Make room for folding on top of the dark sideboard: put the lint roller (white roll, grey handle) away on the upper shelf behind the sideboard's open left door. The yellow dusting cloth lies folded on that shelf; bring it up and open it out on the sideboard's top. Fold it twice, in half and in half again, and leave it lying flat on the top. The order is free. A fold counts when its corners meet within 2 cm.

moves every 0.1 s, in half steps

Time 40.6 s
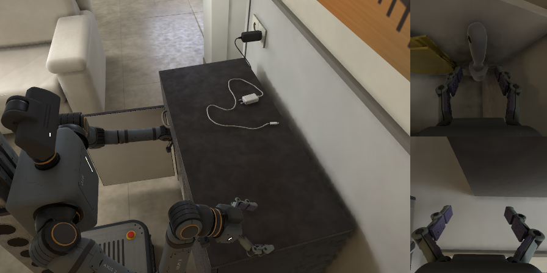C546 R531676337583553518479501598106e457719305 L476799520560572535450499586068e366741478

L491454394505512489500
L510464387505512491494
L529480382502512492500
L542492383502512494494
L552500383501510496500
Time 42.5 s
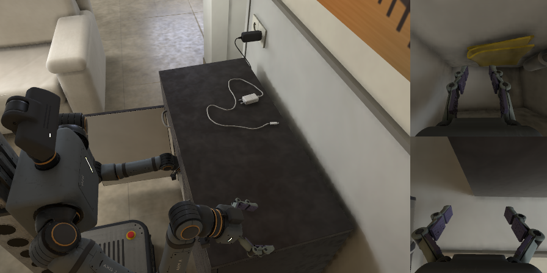C546 R531676336583553518479500598106e457719305 L490794472571565528463500593046e370755439

hold
L528512505512496507500
L556526509525490515500
L574538511530488518500
L572540511527490515500
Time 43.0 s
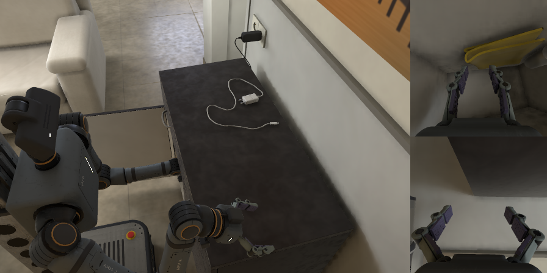C546 R531676336583553518479500598106e457719305 L499799473564566540459485590046e381755435

L560542514516494509500
L550544515
L532538513
L514526508500500500485
L502512507
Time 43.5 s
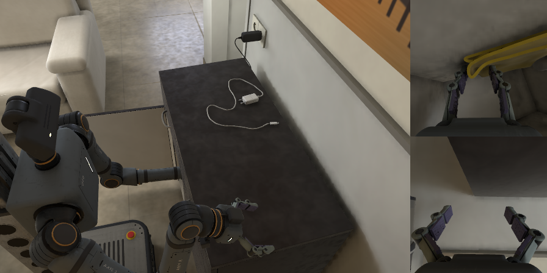C546 R531676336583553518479500598106e457719305 L507807476562565545458479588043e394753435

L496504507500500500473
L495502509
L493502512499500502490
L492502514498500501490
L490500516498500501491
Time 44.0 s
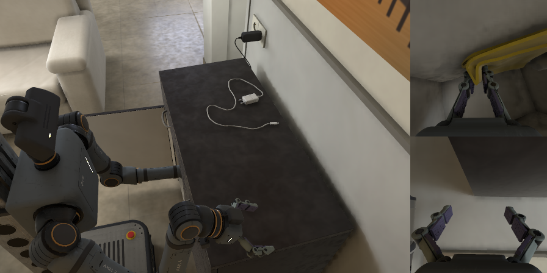C546 R531676336583553518479500598106e457719305 L507806478562565545458479588012e393753437

L490500516498500499493
L490500514500500500494
L493502511500500500495
L494502507
hold
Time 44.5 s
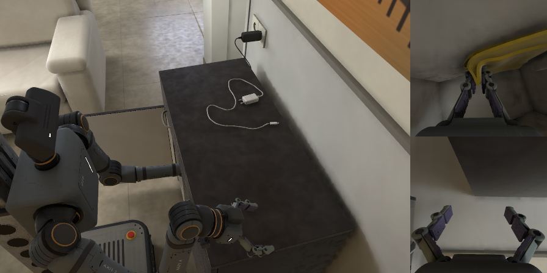C546 R531676336583553518479500598106e457719305 L506806480562564544458479588008e392754438

hold
hold
L475486485
L452470471499500502500
L426458466498502506500
L410456472498508508500
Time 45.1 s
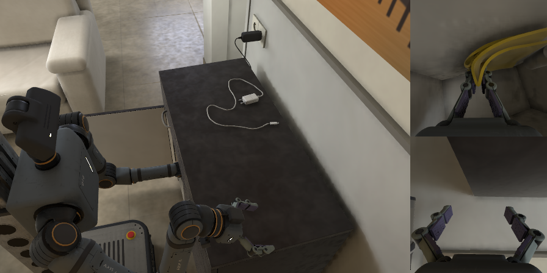C546 R531676337583553518479500598106e457719305 L501803477562565544458480589008e385755435

L393462484496514514500
L380468491493520519500
L377472488492524523500
L383474479491528527500
L390476471490532528500
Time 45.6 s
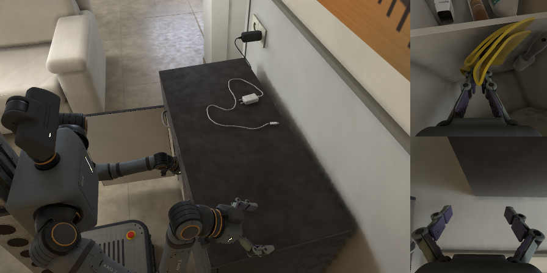C546 R531676336583553518479500598106e457719305 L475795473558575533474479594008e362754440

L395476466487534532500
L398478464487536532500
L400480463487536534500
L402486464487538534500
L405488467487536534500
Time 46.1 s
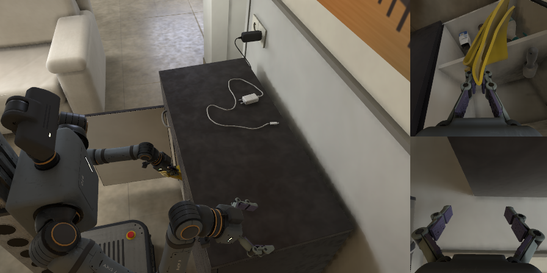C546 R531676336583553518479500598106e457719305 L454791466545588514502484599008e347746457

L407490467485536533500
L409492469485536533500
L409492469487536534500
L413492471487534532500
L438492477490524522500
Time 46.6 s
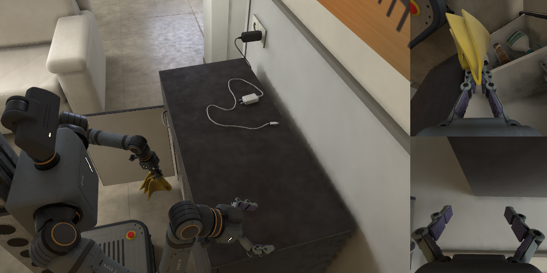C546 R531676337583553518479500598106e457719305 L435790460525597497529495596008e341730481

L466494489494514513500
L486496496497506505500
L496498499
hold
hold
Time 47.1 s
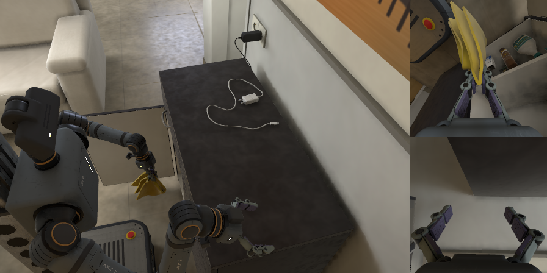C546 R531676337583553518479501598106e457719305 L431789459519598493535500594008e342724486

hold
hold
hold
hold
hold
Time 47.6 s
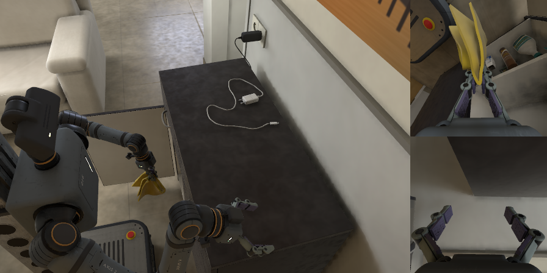C546 R531676337583553518479501598106e457719305 L431789459520598493535500594008e342724486

hold
hold
hold
hold
hold
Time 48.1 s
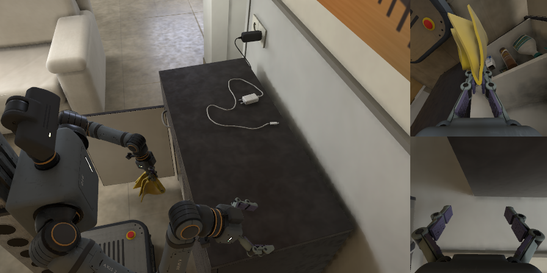C546 R531676337583553518479501598106e457719305 L431789459520598493535500594008e342724486

hold
hold
hold
R498496499 L498494499
R498488499e501490498 L498488499e502494499
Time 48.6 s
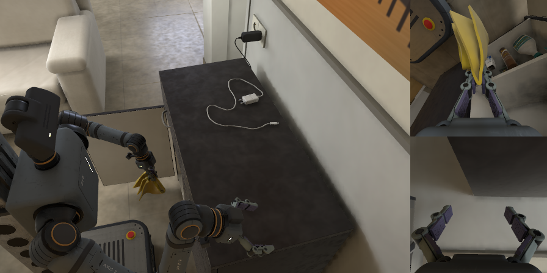C546 R531676337583553518479501598106e457719305 L431789459520598493535500594008e342724486

R498480499e499480498 L498480499e501484496
R498468499e499470498 L498470499e500476494
R498460499e498462499 L498460499e501464496
R498450499e500452500 L498450499e502454501
R498442499e501444502 L498442499e504442507
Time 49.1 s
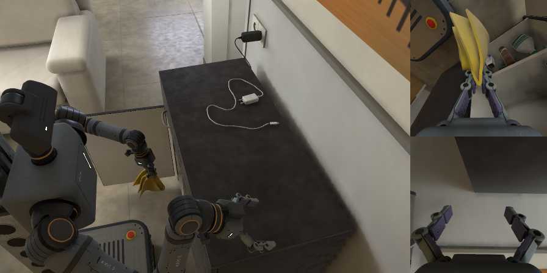C546 R531670337583553518478500598106e457713305 L431783459519598493535500594008e342718486

R498434499e507438504 L498434501e507430519
R498432499e507438506 L498432499e509428519
R498436499e503442503 L498436499e507436512
R498440499e501444502 L498440499e504440507
R498442499e500444500 L498442499e503446503
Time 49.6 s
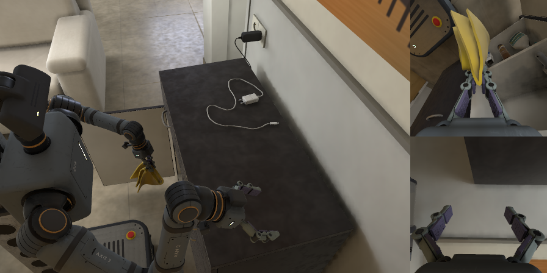C546 R531656337583553518479500598106e458700306 L431769459519598493535500594008e343703489

R498442499e500444500 L498442499e502446501
R498442499e500444500 L498442499e502448499
R498442499e500444500 L498442499e502446501
R498444499e499446498 L498444499e501450498
R498444499e501446498 L498444499e502448501
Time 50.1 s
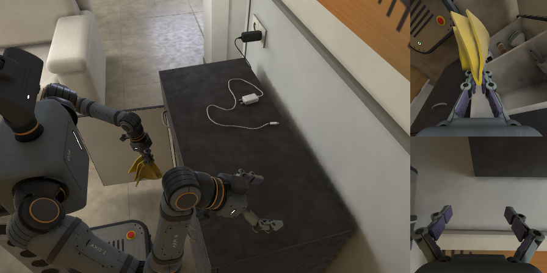C546 R531644337583553518478500598106e458688306 L431757459519598493535500594008e343691489

R497446497e499448498 L498446501e501450498
R497444497e500446500 L498444501e502446501
R498442499e502444501 L498442499e503444503
R498444499e501446502 L498442499e502448501
R498446499e500448500 L498446499e501452496
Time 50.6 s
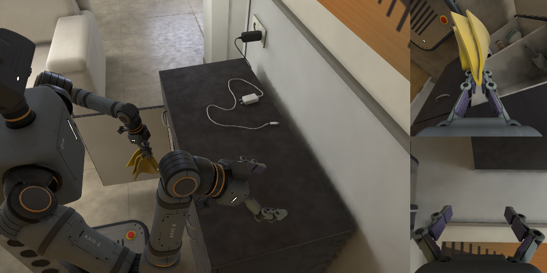C546 R531633337583553518479500598106e458676306 L431746459519598493535500594008e343679489

R498446499e500448500 L498446499e501450498
R498444499e500446500 L498444499e502446501
R498442499e502444501 L498442499e502446501
R498442499e500444500 L498442499e502448499
R498444499e500446500 L498444499e501450496
